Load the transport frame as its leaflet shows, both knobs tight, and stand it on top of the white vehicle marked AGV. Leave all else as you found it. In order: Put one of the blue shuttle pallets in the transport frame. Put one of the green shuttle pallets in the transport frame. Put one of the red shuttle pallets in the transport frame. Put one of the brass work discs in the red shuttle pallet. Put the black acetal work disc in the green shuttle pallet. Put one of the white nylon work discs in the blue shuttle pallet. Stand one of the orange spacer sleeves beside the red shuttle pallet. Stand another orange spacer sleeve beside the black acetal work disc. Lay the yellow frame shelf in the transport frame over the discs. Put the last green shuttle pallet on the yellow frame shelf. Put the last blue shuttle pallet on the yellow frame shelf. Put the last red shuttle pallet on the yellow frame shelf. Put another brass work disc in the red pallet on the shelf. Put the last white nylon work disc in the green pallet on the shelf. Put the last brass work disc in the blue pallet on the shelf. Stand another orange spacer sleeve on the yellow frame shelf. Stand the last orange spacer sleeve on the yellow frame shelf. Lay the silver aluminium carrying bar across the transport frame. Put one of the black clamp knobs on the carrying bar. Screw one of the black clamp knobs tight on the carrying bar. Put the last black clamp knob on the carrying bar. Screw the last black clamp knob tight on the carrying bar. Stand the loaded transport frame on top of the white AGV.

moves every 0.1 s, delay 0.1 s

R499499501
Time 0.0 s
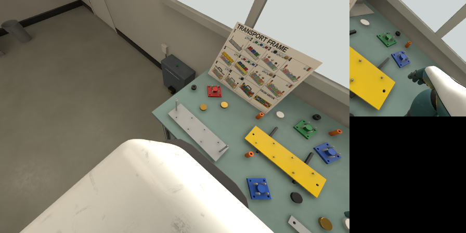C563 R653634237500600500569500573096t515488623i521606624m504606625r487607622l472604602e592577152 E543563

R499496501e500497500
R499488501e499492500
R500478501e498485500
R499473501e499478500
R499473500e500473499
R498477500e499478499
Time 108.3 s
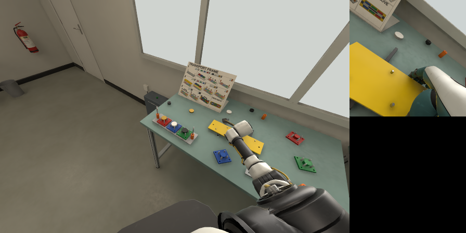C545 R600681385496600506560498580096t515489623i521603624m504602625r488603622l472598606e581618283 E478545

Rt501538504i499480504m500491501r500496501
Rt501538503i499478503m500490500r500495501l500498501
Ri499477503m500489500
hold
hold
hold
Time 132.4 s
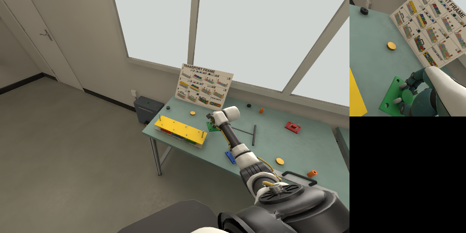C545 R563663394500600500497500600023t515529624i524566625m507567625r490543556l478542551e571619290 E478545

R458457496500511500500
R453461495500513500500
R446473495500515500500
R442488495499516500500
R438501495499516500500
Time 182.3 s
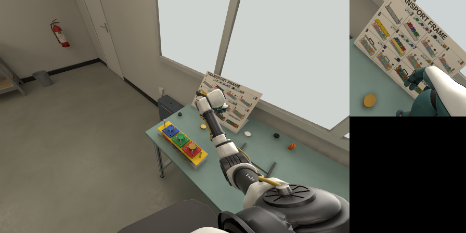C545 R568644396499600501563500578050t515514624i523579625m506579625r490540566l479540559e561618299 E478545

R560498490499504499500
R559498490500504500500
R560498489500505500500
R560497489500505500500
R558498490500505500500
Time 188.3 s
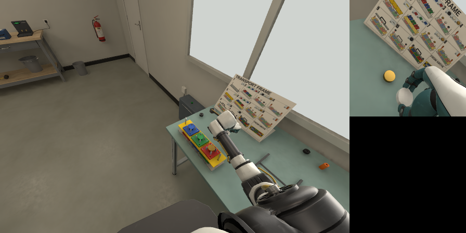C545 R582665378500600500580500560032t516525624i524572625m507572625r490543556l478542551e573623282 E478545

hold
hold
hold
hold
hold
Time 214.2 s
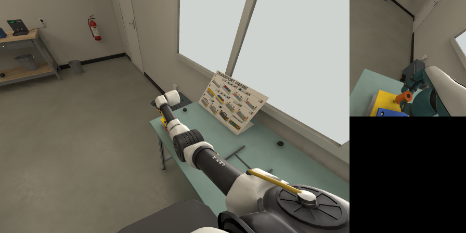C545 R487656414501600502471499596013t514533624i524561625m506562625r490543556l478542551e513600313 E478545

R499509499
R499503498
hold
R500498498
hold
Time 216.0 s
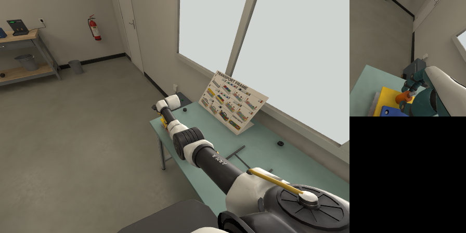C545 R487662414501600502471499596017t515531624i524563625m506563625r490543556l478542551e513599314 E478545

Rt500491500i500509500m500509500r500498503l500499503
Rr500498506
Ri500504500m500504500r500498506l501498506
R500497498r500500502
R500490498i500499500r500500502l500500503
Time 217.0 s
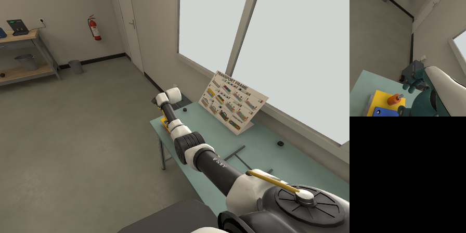C545 R491647412501600502470498595034t515522624i524571625m506571625r490541565l478540559e516604311 E478545

R551488479499495500500
R557495477499494500500
R552505479499494500500
R539513483499495500500
R523513489
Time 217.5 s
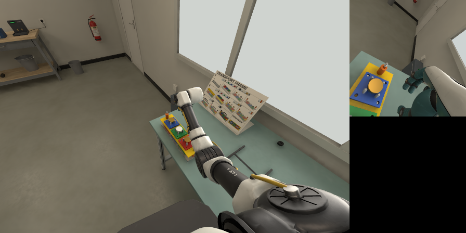C545 R513646404500600502462499593034t515522624i524571625m506571625r490540566l479540559e533615305 E478545

R509506495
R501500499
R499499499
hold
B500500499
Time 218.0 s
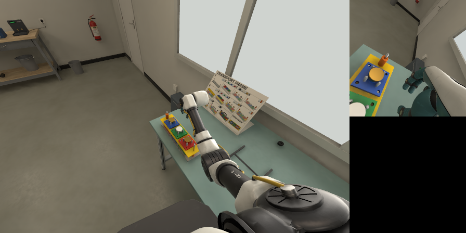C545 R518649402501600501461499592034t515522624i524571625m506571625r490540566l479540559e539618303 E478545

B498504493
B494510482
B491517469
B488523456
B485529445
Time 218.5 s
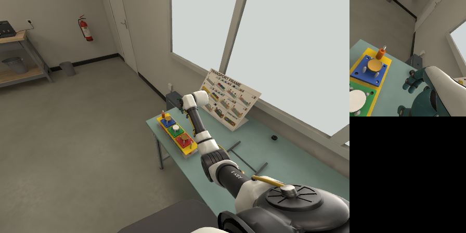C545 R517649401501600501461499592034t515522624i524571625m506571625r490540566l479540559e538618301 E478545

B482535436
B480539429
B480541424
B480543420
B479544418
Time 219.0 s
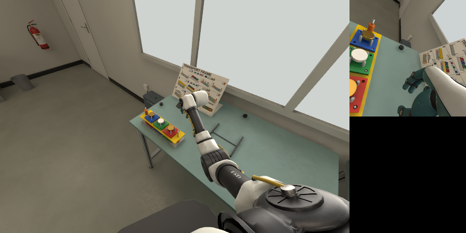C545 R517648402501600501461499592034t515522624i524571625m506571625r490540566l479540559e538618303 E478545

B479544420
B480541425
B481538430
B483534437
B485529446
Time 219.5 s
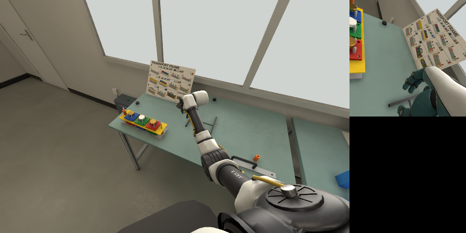C545 R518648402500600501461499592034t515522624i524571625m506571625r490540566l479540559e539618304 E478545

B488523457
B491516469
B495509482
hold
hold
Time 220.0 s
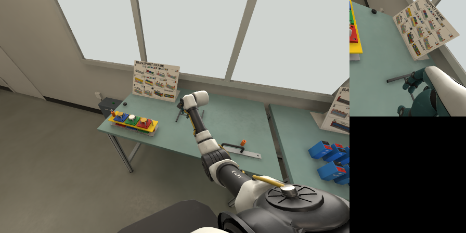C545 R518648403501600501461499592034t515522624i524571625m506571625r490540566l479540559e540618304 E478545

hold
hold
hold
hold
hold
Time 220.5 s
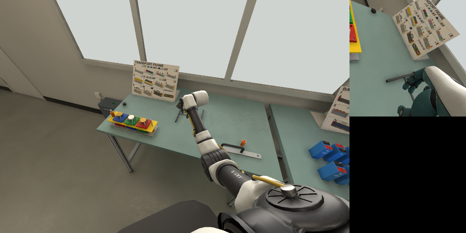C545 R518648402501600501461499592034t515522624i524571625m506571625r490540566l479540559e539618303 E478545

hold
hold
hold
R511498494500499500500
R524498489500497500500
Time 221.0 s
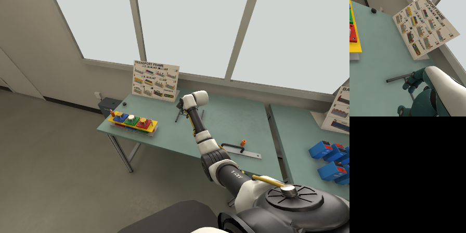C545 R519649401501600501461499592034t515522624i524571625m506571625r490540566l479540559e540618302 E478545

R541498483500496500500
R551498480500495500500
R557498477500494500500
R558498477500493500500
R560498476499493500500
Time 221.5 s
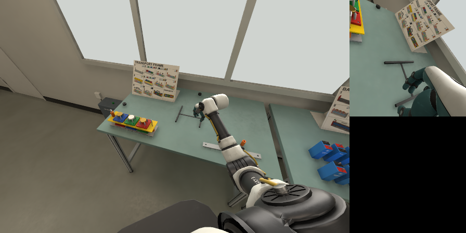C545 R544649392501600501452499588034t515522624i524571625m506571625r490540566l479540559e569618294 E478545

R560498476499494501500
R560498476500494501500
R560499476500494500500
R560503477500493500500
R558510477499494501500
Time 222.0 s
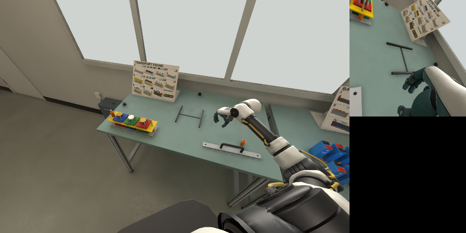C545 R575650381501600501442500582034t515522624i524571625m506571625r490540566l479540559e604595283 E478545

R555518479499494501500
R552525480500495500500
R549530481500495500500
R546531481499495500500
R536525485499496500500
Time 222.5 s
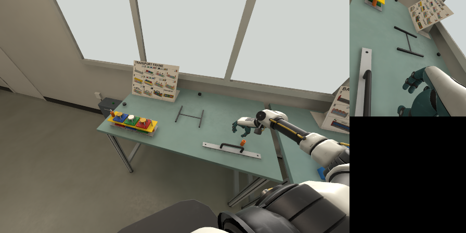C545 R602663371500600500435500576034t515522624i524571625m506571625r490540566l479540559e611583280 E478545

R525518488500497500500
R513509493
hold
hold
hold
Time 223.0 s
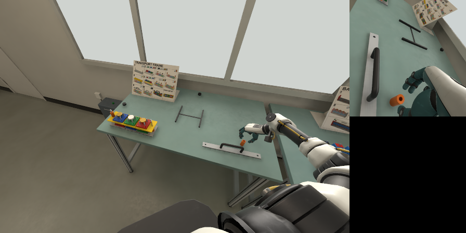C545 R609668368500600501433499574034t515522624i524571625m506571625r490540566l479540559e609587281 E478545

hold
R499508499
R499518499
R498520499499500499500
R498513499
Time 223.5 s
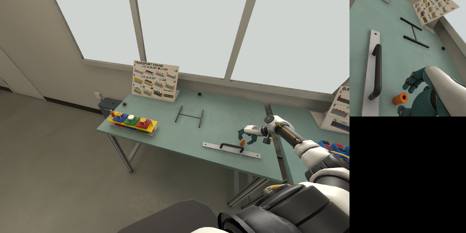C545 R609675368500600500433500574034t515522624i524571625m506571625r490540566l479540559e605593282 E478545

R498505499
hold
hold
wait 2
R499498500
R498498500
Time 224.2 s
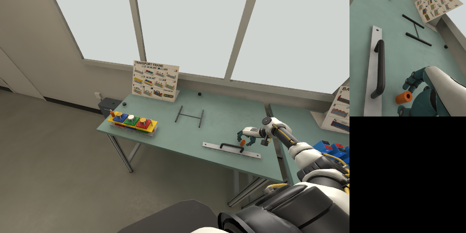C545 R609676368501600500433501574034t515522624i524571625m506571625r490540566l479540559e604595282 E478545

hold
hold
hold
Rt500511500i500490500m501489500
Rt501507499i499496499m500497499
Rt500503500i500496500m500497500
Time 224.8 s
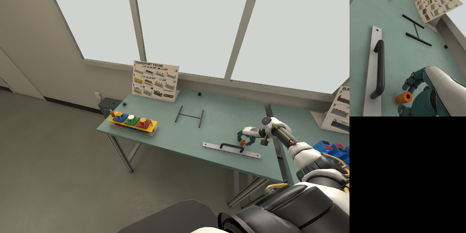C545 R609676368501600500433501574021t515529624i524564625m506565625r490540566l479540559e604595282 E478545

Rt500503500i500496500m500496500
Rt500501501i500497501m500496501
Rt500503500i500496500m500495500
Rm500498499
Rt501512496i499493497m500494497r500500498l500500499
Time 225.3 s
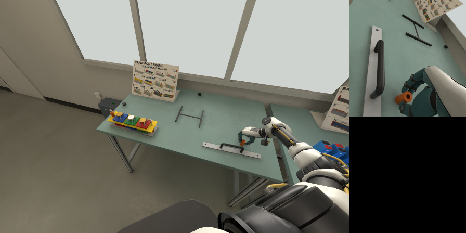C545 R609676368501600500433501574017t515530624i524562626m506562626r490540566l479540559e604595282 E478545

Rt502521492i498490496m500491495r500500497l501500497
Rt502520493
R498492499i498490497m499491497r500500497
R497482499i498489497r500500497l500500498
R486476502l500500498
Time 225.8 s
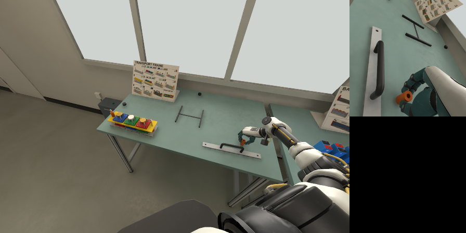C545 R609674368501600500433501574013t515533623i524561625m506561625r490540562l479540556e606592281 E478545

R466478505t502517494i498490496r500500497l500500498
R448481508t501515495i499491497m500493497l500501498
R439484510t501513496i499492497m501494497r500501497l500501498
R435485511t501512497i499493498m501495498l500501498
R434485512l500501498
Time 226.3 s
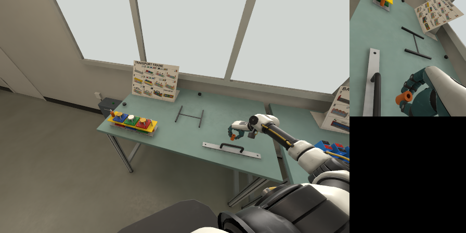C545 R584665372501600499433501574013t515532624i524560625m506560625r490541558l479541553e606594279 E478545

R434485512501500501500t501511497i499494498m500495498r499501499
R434485512m499496498l500501499
R436485511t501509497i499495498r500501499
R436485511r500501499
R435485511m500497499
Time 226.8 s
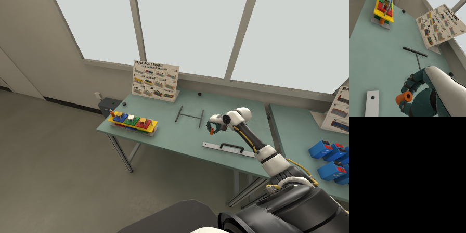C545 R552658378500600500433500574013t515532624i524560625m506561625r490542556l478542551e586614284 E478545

R435486511t501511497m500496498
R434485512t502513496i498493498m500495498
R435485512t502514496m500494498r500501500
R435485511i498492498
R435485510m500493498
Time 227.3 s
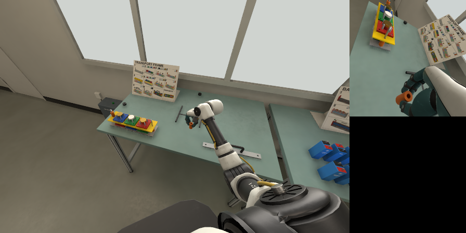C545 R519651385500600500433500574013t515533624i524561625m506561625r490543556l478542551e551624293 E478545

R436485510
R436485511t501512496m500494497
R436485511t501510497i499493498m500495498
R436484510t501509498i499494498m500496498
R437485510t501509498
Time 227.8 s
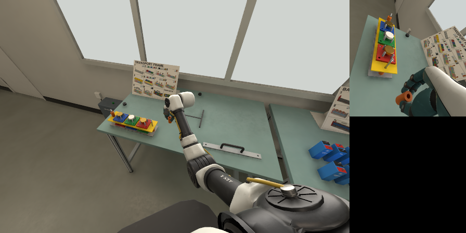C545 R487644390500600500433500574013t515532624i524560626m506560625r490543556l478542551e520617299 E478545

R438485510t501509498m500497499
R448487508t501508498i499495499
R460489505
R475493503t501507498i499496499m501498499
R488495501t501506498
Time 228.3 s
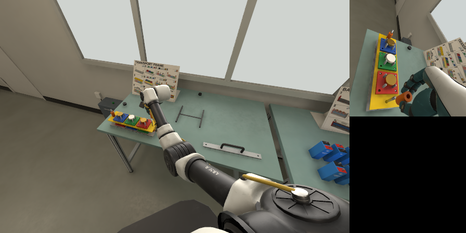C545 R463639395500600500433500574014t515532624i524560626m506561625r490543556l478542551e505605304 E478545

Rt501505498
Ri499497498m500498499r500499501l501499501
Rt501507498i499496498
Rt501510497i499495498m500496498
Rt502515496i499492498m500494498
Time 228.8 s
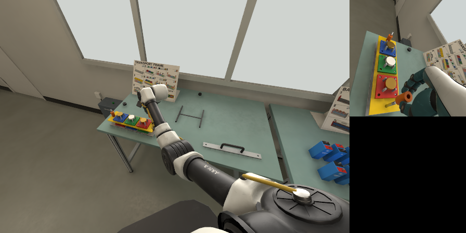C545 R462639395500600500433500574015t515531624i523561625m506561625r490542557l479541552e504604304 E478545

R500499498t502517495i499491497m499493497r500501499l500501499
R501499498t502517495
Rt501515495
R500499499t501513496
Rt501512497i498492498m500494498
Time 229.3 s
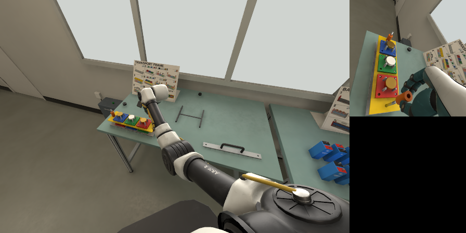C545 R463639395500600500433500574013t515533624i524560625m505561625r490543556l478542551e504605304 E478545

Rt502511497i498493498
R500499499t502511497m501495498
R501505499500500501500t502510497i499494498m501496498
R502512498501500502500t501509498m500497499
R501514498t501508498i499495498
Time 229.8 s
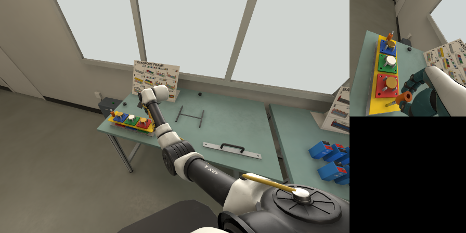C545 R463642395499600500433499574014t515532624i524560625m506561625r490543556l478542551e505606303 E478545

R500512498t501507498m500497499
R499510498
R499513498i499496499m500498499
R499518498t501508498i499495499m500497499
R500522499t501509498
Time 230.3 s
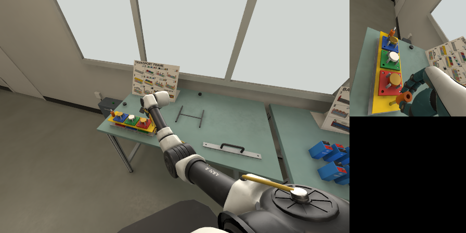C545 R463650395498600501433498574014t515532624i524561625m506561625r490543556l478542551e506607302 E478545

R500524498i499494498
R500523498t501508498
R500519498t501507498i499495498
R500514498t501506498
R500507498m500497499
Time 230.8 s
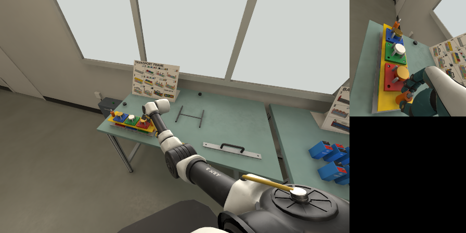C545 R463661395498600501433498574014t515532624i524561625m506561625r490543556l478542551e507608302 E478545

hold
Rt502508498i499494498m500496498
Rt502509497m500495498
Rt502510497i499493498
Rt501505499i499497499m500498499
Rt500499500i499500500m500500501
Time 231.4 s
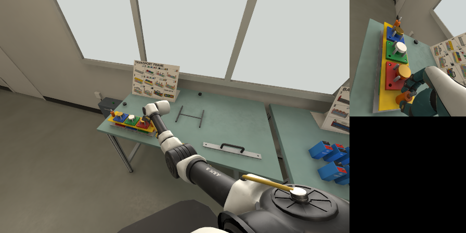C545 R463662395498600501433498574014t515532624i524561625m506562625r490543556l478542551e507608302 E478545

Rt500497500i500502500m500502500
Rt500495500i500504500m500504500
Rt500492500i500508499m500508499r500499502l500499501
Rt500494501i500508500m500508500r500498504l500500503
Ri500505500m500505500r500499503l500499503
Rm500501500r500499507l501498506
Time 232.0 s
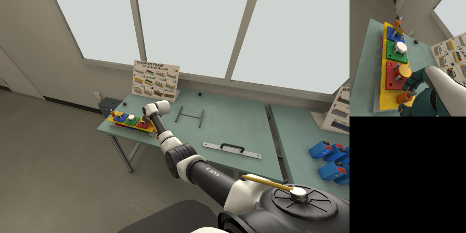C545 R463662395498600501433498574031t515524624i524570625m506570625r490541559l478542553e507608302 E478545

R499492499i500499500r500499505
R499483499r500499505l500500503
R499473499l500500502
R499466499
R499469498
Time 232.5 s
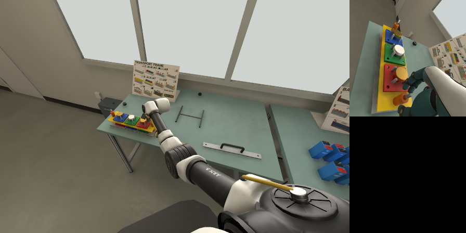C545 R463655395498600501433498574031t515524625i524569625m506570625r490540566l479540559e506608302 E478545

R499483498
hold
R500498499
R500498499
Ri500501500
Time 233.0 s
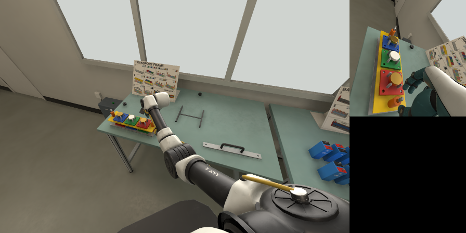C545 R463649395498600501433498574031t515524625i524569625m506570625r490540566l479540559e506607302 E478545

Rt515507500i501511501m500504502r500500502
Rt540525492i502536497m500523504r499500517l500499506
Rt551545477i502554486m500557496r496527548l497507529
Rt536558461i502558473m498571479r493578546l487541544
Rt502559455i500536478m498551479r493598516l480577523
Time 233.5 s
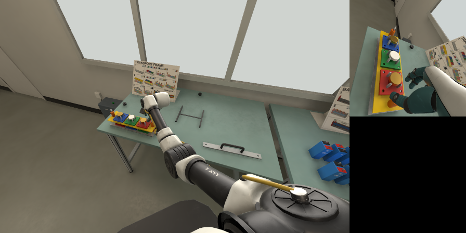C545 R463649395498600501433498574043t563554612i526614619m506611628r488549602l480541578e506607302 E478545

Rt490538470i500515489m498523485r496577484l481571500
Rt494515486i500506494m499509491r500528486l494540486
Rt499503496i500496503m500502498r500505496l500513490
Rt502498501i498473512m500483509r501489507l502503498
Rt502497503i497452509m501455514r502469511l504486507
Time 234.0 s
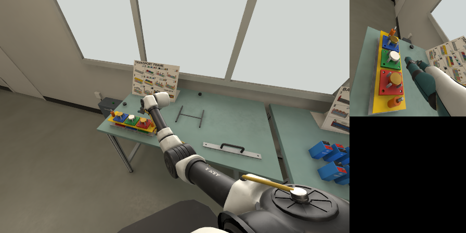C545 R463649395498600501433498574027t562601575i526637603m504649607r483638604l459618590e506607302 E478545

Rt503495505i497454500m501445504r503452505l507464509
Ri499468492m500457494r503455496l507457500
Rm500478493l504470495
Rm500492496l502486495
Rr500496498l501494497
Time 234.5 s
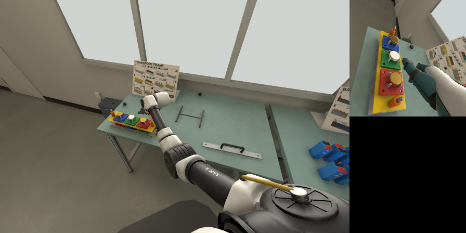C545 R463649395498600501433498574000t564596580i523581605m505586612r487582607l468573593e506607302 E478545

Rt504492505m500499499l500496503
Rt501493504r500498499l501496503
Rt503492503l502496502
Rt523474506l501504502
Rt524475505l499509502
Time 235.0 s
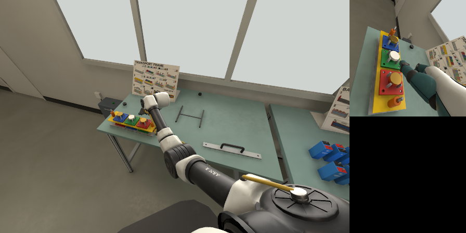C545 R463649395498600501433498574000t567588584i523580605m505584611r487579606l470567595e506607302 E478545

Rt521472505
Rt511471506l499510501
Rt507474505l499509500
Rt505475504l499508500
Rt501475504l499506501
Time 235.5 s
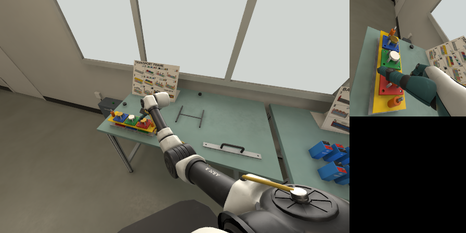C545 R463649395498600501433498574023t595544594i523580605m505584611r487579606l468582598e506607302 E478545

Rt500475503
Rt498474503l500503501
Rt497474500l500504501
Rt493475501
R505499497499501500500t491479502l499504501
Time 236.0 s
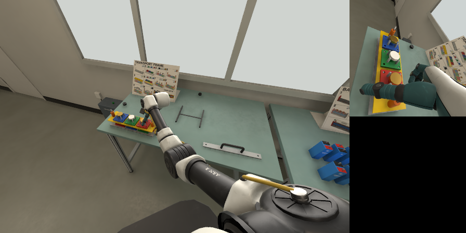C545 R463649395498600501433498574062t594505598i523580605m505584611r487579606l467589599e506607302 E478545

R516500494498504499500t492482500l499504500
R531501489496507497500t493487501
R545502485494510496500t488491505l500504500
R554503482493513495500t485495508
R558504481492514494500t486497508l500503500
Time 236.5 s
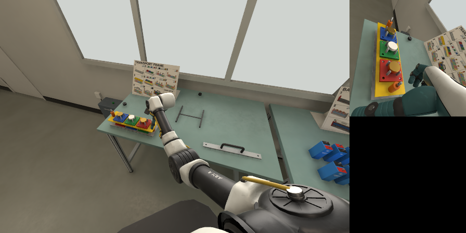C545 R475650391501600496440504580085t582483601i523580605m505584611r487579606l466594600e511613299 E478545

R559505480492514494500t483497508l500503500
R560505480491514495500t483498507
R560505480491514495500t484499506l500503500
R560504481491514496500t483499505l500503500
R561504481490514496500t482500505
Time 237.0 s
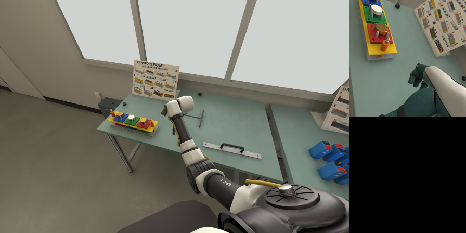C545 R508653380507598479464522591089t553479614i523580605m505584611r487579606l466600600e531624294 E478545

R561504481490514497500t481500504l499503499
R560504481490514497500t482501503l499503499
R560504480491514498500t482501502l499503499
R561504480491514498500t483501501l500502499
R561504480490514499500l500502499
